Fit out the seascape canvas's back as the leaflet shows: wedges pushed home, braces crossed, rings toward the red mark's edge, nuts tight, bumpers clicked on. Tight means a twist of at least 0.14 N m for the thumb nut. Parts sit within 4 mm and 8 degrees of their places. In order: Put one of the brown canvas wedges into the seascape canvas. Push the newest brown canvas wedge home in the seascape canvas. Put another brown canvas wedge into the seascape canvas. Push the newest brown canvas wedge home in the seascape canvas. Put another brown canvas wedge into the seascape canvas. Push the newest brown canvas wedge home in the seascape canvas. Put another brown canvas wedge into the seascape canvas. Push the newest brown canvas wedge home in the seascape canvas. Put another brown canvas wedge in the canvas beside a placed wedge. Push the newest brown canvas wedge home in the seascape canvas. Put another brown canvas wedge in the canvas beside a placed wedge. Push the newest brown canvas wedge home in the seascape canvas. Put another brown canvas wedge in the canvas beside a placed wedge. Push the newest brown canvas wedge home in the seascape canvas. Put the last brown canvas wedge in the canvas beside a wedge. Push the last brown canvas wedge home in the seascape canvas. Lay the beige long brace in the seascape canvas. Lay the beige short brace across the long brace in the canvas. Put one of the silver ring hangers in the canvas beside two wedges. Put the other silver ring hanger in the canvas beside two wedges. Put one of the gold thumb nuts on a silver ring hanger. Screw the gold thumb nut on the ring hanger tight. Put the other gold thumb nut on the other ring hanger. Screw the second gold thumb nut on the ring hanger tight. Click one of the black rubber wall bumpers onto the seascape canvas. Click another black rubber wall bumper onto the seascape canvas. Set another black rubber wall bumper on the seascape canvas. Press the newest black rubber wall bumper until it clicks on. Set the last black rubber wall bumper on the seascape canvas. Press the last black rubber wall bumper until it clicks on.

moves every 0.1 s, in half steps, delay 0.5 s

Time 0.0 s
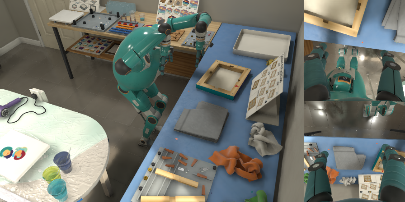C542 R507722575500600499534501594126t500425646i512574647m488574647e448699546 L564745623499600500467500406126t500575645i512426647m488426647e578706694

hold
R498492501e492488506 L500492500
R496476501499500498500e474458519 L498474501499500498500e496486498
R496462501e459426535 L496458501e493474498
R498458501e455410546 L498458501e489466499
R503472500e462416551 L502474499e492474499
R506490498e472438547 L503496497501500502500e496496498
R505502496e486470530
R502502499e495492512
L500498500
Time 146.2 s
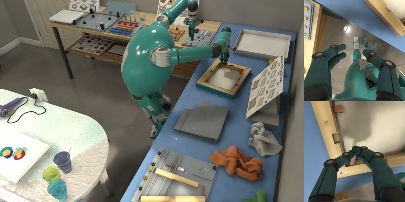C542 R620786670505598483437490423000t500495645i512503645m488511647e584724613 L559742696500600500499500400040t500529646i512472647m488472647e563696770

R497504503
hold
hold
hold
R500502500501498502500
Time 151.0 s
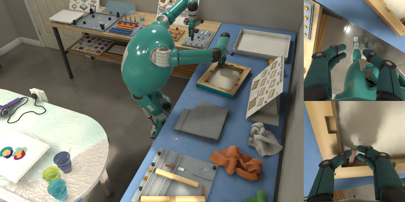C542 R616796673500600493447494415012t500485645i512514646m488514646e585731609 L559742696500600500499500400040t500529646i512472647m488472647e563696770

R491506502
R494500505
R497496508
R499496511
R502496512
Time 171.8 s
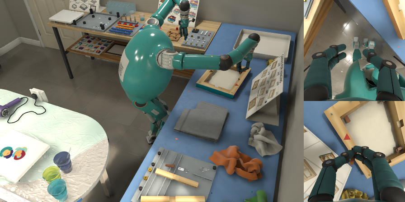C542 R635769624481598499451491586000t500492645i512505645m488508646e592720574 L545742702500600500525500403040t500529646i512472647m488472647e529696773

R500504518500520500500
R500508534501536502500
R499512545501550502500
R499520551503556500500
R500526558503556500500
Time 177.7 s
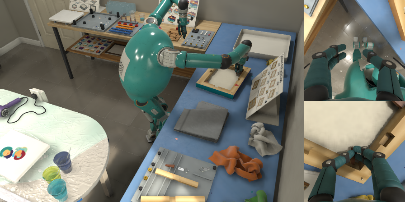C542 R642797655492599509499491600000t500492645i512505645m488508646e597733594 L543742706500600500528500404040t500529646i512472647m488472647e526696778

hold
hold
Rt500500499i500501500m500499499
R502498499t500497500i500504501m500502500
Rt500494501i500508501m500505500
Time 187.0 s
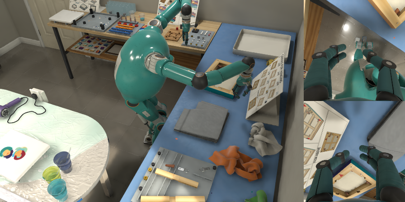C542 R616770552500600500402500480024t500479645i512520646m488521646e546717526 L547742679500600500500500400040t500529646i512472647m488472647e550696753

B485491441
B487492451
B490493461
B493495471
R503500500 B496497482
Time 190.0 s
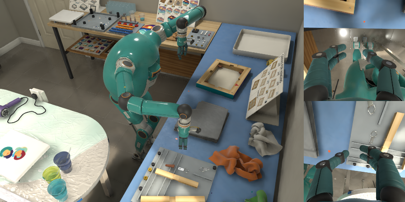C542 R524773469500600500489500401025t500478645i512521646m488521646e454718496 L535742634500600500454500411040t500529646i512472647m488472647e572696698

R483528477
R491520487
R496510493
Re500494500
hold
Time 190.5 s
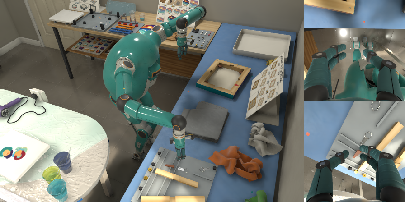C542 R516781458500600500522500402025t500478645i512521646m488521646e452721495 L535742634500600500454500411040t500529646i512472647m488472647e572696698

hold
R497504500499508493500t500501500i500498500m500498500
R493512498495516485500t500503500m500499500
R485522495492526475500t500501500m500499500
R484528493490532469500t500503500i500498500m500499500
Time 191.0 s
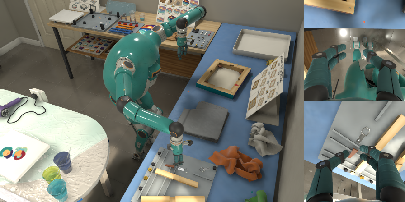C542 R514786454500600500522500402025t500478645i512521646m488521646e451723495 L535742634500600500454500411040t500529646i512472647m488472647e572696698

R487530498492526475500t500499500i500500501
R493532501495516485500t500499500i500501500
R497528500t500499500i500501500
R499522498499502498500
R499514498499500498500
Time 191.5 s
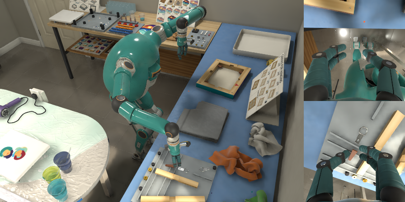C542 R513789454511599496510495401022t500480645i512519646m488520646e443721495 L536742634500600500454500411040t500529646i512472647m488472647e572696698

R500508500
hold
hold
hold
hold
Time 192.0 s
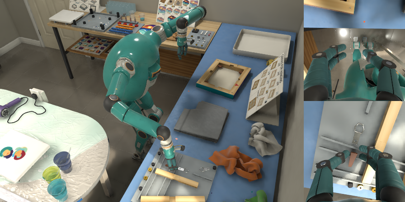C542 R511796453522597490495490401022t500480645i512519647m488519646e435720495 L536742634500600500454500411040t500529646i512472647m488472647e572696698

Rt500504500i500496500m500497501
Ri500495500m500496501
Rt500504500i500495500m500496500
Rt500504500i500495500m500494500
Rt500504500i500495500m500494500
Rt500499500i500495500m500499500
Rt500499500i500495500m500500499
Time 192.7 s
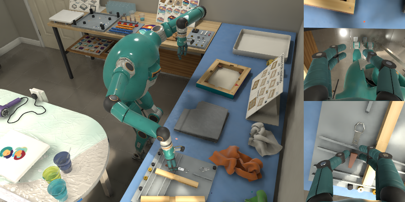C542 R511797453523597489495490401021t500481645i512519647m488519646e435721495 L535742634500600500454500411040t500529646i512472647m488472647e572696698

Ri500495500
Ri500495500
Rt500503499i500499499m500497499
Rt500507498i500497498m500494498
Rt500510496i500495497m500491497
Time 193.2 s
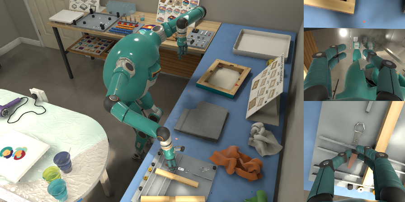C542 R511797453523597489495490401011t500484646i512511647m488514648e435721495 L535742634500600500454500411040t500529646i512472647m488472647e572696698

hold
Rm500490497
hold
hold
R500496500t500506498m500489496
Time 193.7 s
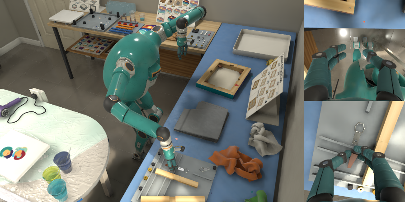C542 R511797453523597489495490401008t500485645i512506646m488514647e435721495 L535742634500600500454500411040t500529646i512472647m488472647e572696698

R500490500
R501476502
R501462504500496500500
R504450517501488502500
R509448535501478502500
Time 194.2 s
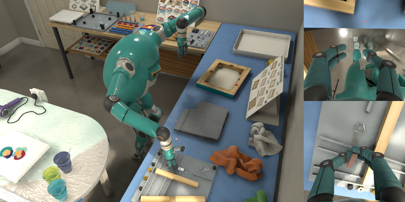C542 R511797453523597489495490401004t500487644i512502644m488515647e435721495 L535742634500600500454500411040t500529646i512472647m488472647e572696698

R516452555500464503500
R520460572500452506500
R523468583501444507500
R523474588500442506500
R525474591500440506500
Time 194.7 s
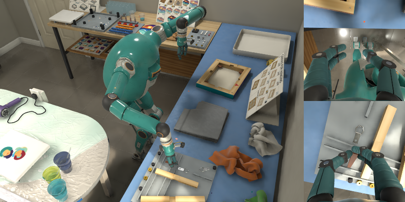C542 R511789455523597491500490400004t500487645i512502644m488515647e434718496 L535742634500600500454500411040t500529646i512472647m488472647e572696698

R525474591500440506500
R525474591500440506500e524498498
R524474590498440504500e530496498
R522478581497446503500i500499500m500488496
R517484569498456504500
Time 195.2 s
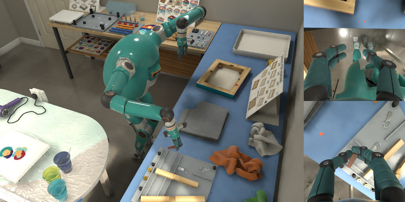C542 R517779476521598499544490411004t500487645i512502644m488514647e433714497 L536742634500600500454500411040t500529646i512472647m488472647e572696698

R513484549497468503500
R509492532498480501500
R505496515501492502500
hold
hold
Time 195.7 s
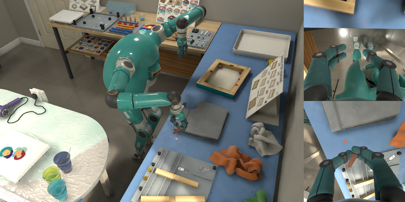C542 R522772500515599507585491448004t500487645i512501644m488514647e439714496 L535742634500600500454500411040t500529646i512472647m488472647e572696698

hold
hold
hold
R500500497
hold
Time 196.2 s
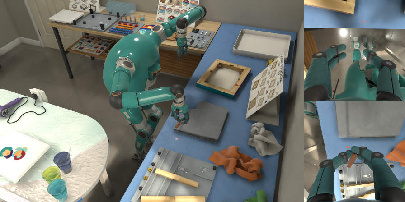C542 R524769508512599508593492464004t500487645i512501644m488514647e443715496 L535742634500600500454500411040t500529646i512472647m488472647e572696698

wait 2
B501500503
Rt500506498m500488495 B502500510
R500502500 B503499520
B504499530
B506498540
B508498549
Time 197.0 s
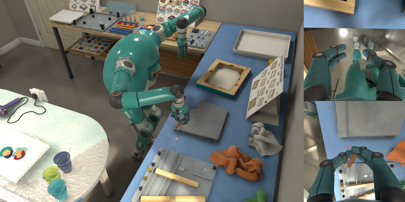C542 R524769508512599508593492463004t500487645i512501644m488514647e443715496 L535742634500600500454500411040t500529646i512472647m488472647e572696698

B509498557
B510498564
B510497569
B511497573
B512497576
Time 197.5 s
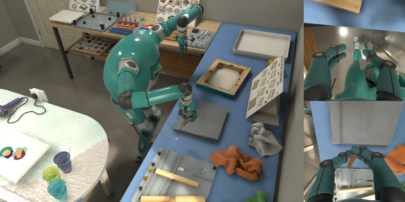C542 R537770513511599509596492472004t500486645i512501644m488514647e458715494 L537742640500600500463500407040t500529646i512472647m488472647e567696707

B512498578
B512498579
B512497576
R500498500500500497500 B511497573
B511497570
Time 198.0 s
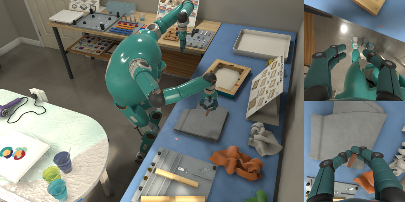C542 R570770534508599511600492497004t500486645i512501644m488514647e498715496 L538742657500600500487500401040t500529646i512472647m488472647e551696730

B510498563
B509498557
B507498549
B506498541
R499500498 B505499531
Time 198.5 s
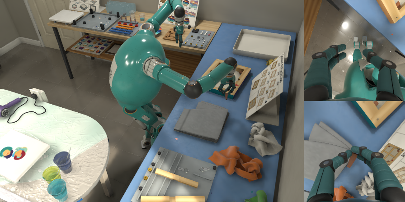C542 R601770569505599514596492526004t500486645i512501644m488514647e543715511 L534742677500600500517500401040t500529646i512472647m488472647e525696750

B503499521
B501500510
hold
hold
hold
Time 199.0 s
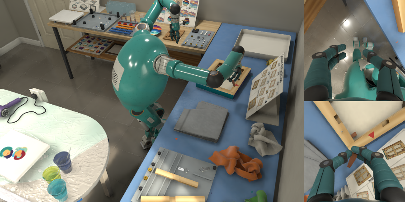C542 R615769598502599514589491546004t500486645i512501644m488514647e571715529 L528742690500600500537500407040t500529646i512472647m488472647e503696759

hold
R495504507497490500500
R489508518495480497500
R481516530490468495500
R476526539489460493500
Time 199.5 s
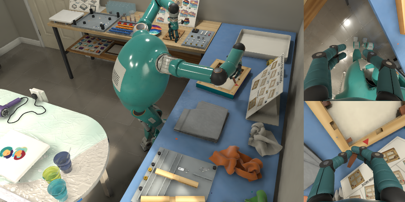C542 R617769604502599514587491549004t500486645i512501644m488514647e575715533 L526742692500600500540500408040t500529646i512472647m488472647e499696760

R472540545489462493500
R473552542492470494500
R477556535496482495500
R482552526
R487540516500498500500
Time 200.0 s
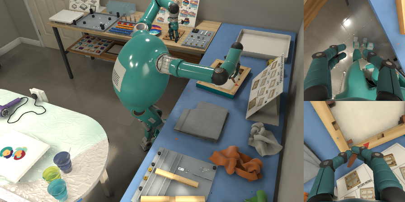C542 R615771607502599511578492561004t500486645i512501644m488514647e578716536 L526742692500600500540500408040t500529646i512472647m488472647e499696760

R492526509m500487495
R498512504
hold
hold
hold
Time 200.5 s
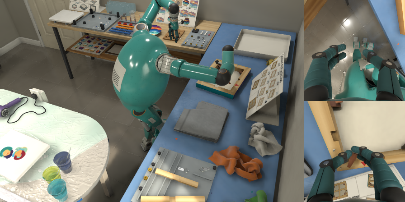C542 R608785617505600506562492578004t500486645i512501644m488514647e583724543 L526742692500600500540500408040t500529646i512472647m488472647e499696760

hold
hold
R499498498
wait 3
R504512499497498500500
R509526498496498498500
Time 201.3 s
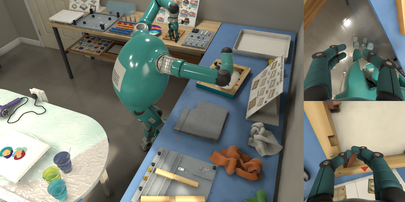C542 R607788619505600506561492579004t500486645i512501644m488513647e584726544 L526742692500600500540500408040t500529646i512472647m488472647e499696760

R512540495495496497500
R513542494493496495500
R510530494495498497500
R507514496
R503504497
hold
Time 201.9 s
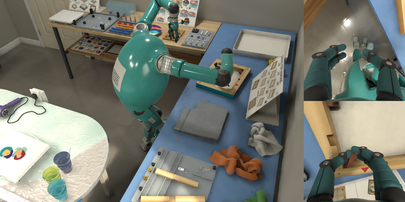C542 R608791618505600504561493579004t500486645i512501644m488513647e584727544 L526742692500600500540500409040t500529646i512472647m488472647e499696760

hold
R500500500
R500500500500498500500
R497500503494496500500
R495500504490496498500
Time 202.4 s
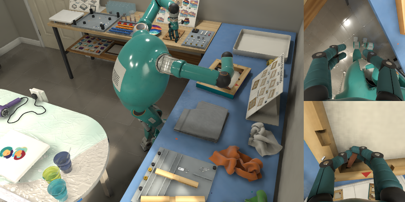C542 R610797617507600501559495581004t500486645i512501644m488513647e585730546 L526742692500600500540500408040t500529646i512472647m488472647e499696760

R494500505490496498500
R495502504490496498500
R498504501492498499500
R502504499
hold
hold
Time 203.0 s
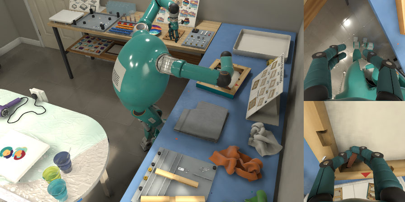C542 R610797617508600497557498582004t500486645i512501644m488513647e586730547 L526742692500600500540500408040t500529646i512472647m488472647e499696760

hold
R502500499502500499500
R502500496
R502502496
R505504496
R505504496
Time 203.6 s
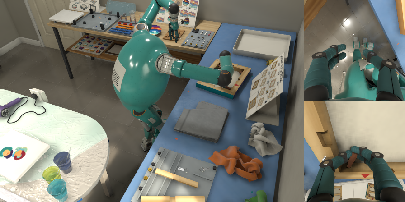C542 R610798617509599492556501583004t500486645i512501644m488513647e587731550 L526742692500600500540500408040t500529646i512472647m488472647e499696760

R505504496
R505504496502500499500
R505504496
R502500496504500502500
R503498495505500503500
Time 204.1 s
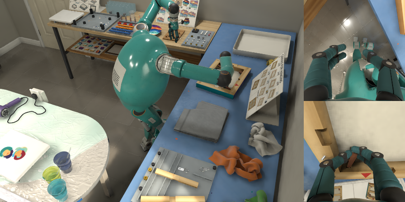C542 R610799616510599493556501583004t500486645i512501644m488513647e587731549 L526742692500600500540500408040t500529646i512472647m488472647e499696760

R505496496
R502498499503500503500
hold
hold
hold
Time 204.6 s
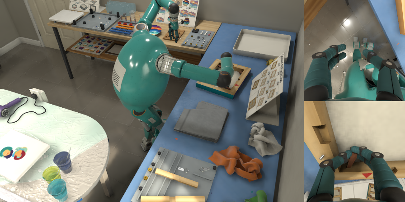C542 R611799615509599495556499583004t500486645i512501644m488513647e586731547 L526742692500600500540500408040t500529646i512472647m488472647e499696760

hold
R500498497
R500498497503500500500
R502498496505500503500
R502496496505500503500
R503496497504500502500
R502498499504498502500e496490493
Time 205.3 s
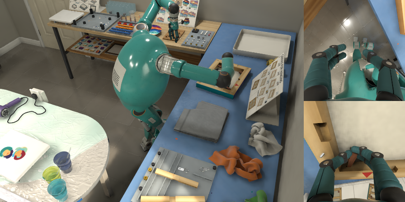C542 R612799615507600497556498583004t500486645i512501644m488513647e585731546 L526742692500600500540500408040t500529646i512472647m488472647e499696760

hold
hold
hold
Rt500505498m500491496
Rt500502500m500497499
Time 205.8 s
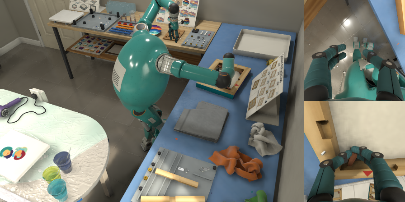C542 R612798614506600500556497583004t500486645i512501644m488513647e584730544 L526742692500600500540500408040t500529646i512472647m488472647e499696760

Rt500499500i500501500m500501500
R501500502t500498500i500503500m500502500
Rt500498499m500502500
Rm500502500
Rt500499500
Ri500507501m500499500
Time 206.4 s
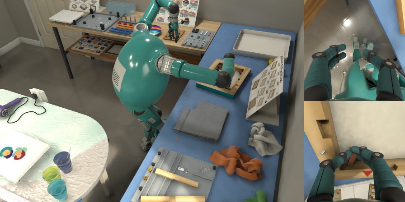C542 R612798614505600502555496583005t500486645i512501644m488514647e584729544 L526742692500600500540500408040t500529646i512472647m488472647e499696760

Rt500501501i500509502
R501498504500500503500t500501500i500509502
R501498510i500506502
R500498518500500506500i500504501
R500498524501500507500
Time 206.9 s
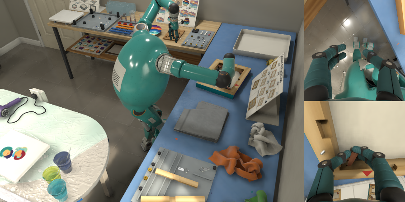C542 R612798614505600501555496583010t500483645i512503644m488517647e584729544 L526742692500600500540500408040t500529646i512472647m488472647e499696760

R505500522500500506500
R510502515
R511504507
R510502499
R505498493
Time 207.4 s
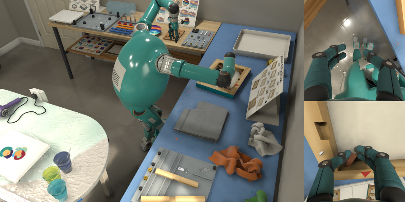C542 R612798617502600501555498583014t500484645i512513646m488515647e585729546 L526742692500600500540500408040t500529646i512472647m488472647e499696760

R499496490
R498496488
R498496488
R497498490t500499501
R495500491
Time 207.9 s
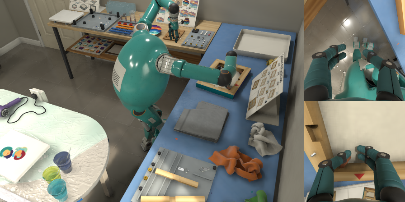C542 R614798620500600501555499583014t500484645i512515646m488515647e587731550 L526742692500600500540500408040t500529646i512472647m488472647e499696760

R493502495
R493506501
R497506500
R503504495
R508500491
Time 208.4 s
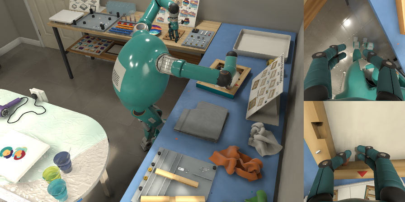C542 R614797617500600501555499583014t500484645i512515646m488515647e586730548 L526742692500600500540500408040t500529646i512472647m488472647e499696760

R511498491
R512498490
R512498490t500500499
R509500492
R505500496
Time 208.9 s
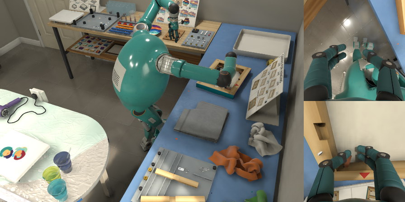C542 R613798616500600501555499583014t500484646i512515646m488515647e586730547 L526742692500600500540500408040t500529646i512472647m488472647e499696760

R503498497
hold
hold
Rt500500501
hold
